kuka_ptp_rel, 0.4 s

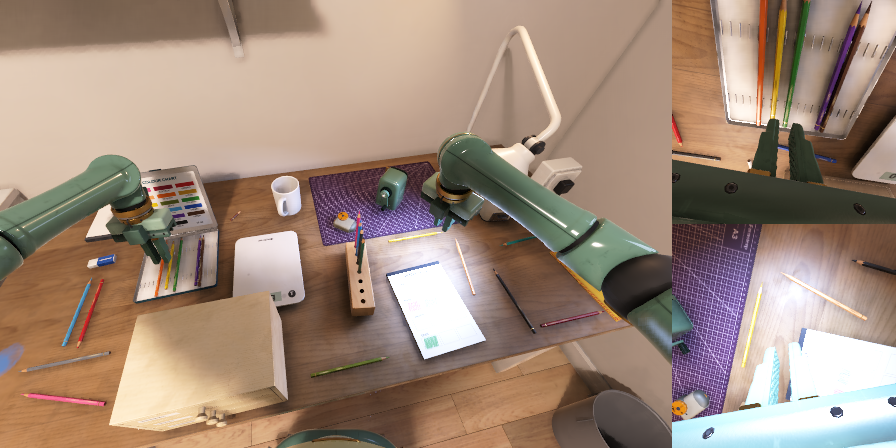R joints 59 32 -56 86 88 -122 133, 549 -247 142, 14 -16 -98, -77 -64 0, 12. L joints 64 47 -68 61 112 -109 55, 493 415 81, -24 -4 -97, 15 -99 0, 12. Torso joints 343. Base. Head 0 50. Camera 140 1 625, 64 0 -77, 0 -100 0

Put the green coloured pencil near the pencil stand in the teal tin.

R: PTP_REL {A1 0.01, A2 0.07, A3 -0.04, A4 0.25, A5 0.11, A6 -0.15, A7 0.25}
L: PTP_REL {A1 2.85, A2 -8.69, A3 -3.54, A4 8.66, A5 -0.29, A6 -5.62, A7 4.14}
L: GRIP(26.4)
